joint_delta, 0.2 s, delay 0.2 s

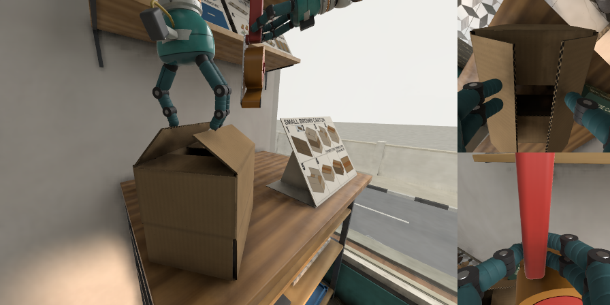R joints 96 66 -57 61 142 -55 40, 665 -196 499, 49 82 -27, 86 -51 1, 15, tips 0 -16 145, 12 16 146, -12 16 146. L joints 144 28 -128 83 -33 55 113, 492 -18 271, 12 -7 -99, 46 89 -1, 67, tips 0 42 145, 12 -41 147, -12 -41 147. Torso joints 478. Base. Head -12 14. Camera 200 -19 282, 95 -20 -24, -21 -98 0

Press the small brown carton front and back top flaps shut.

R503398504373483490444485t500526487i500478490m500477489 L490492495512493475509501t500501500i500500500m500500500 B500500500
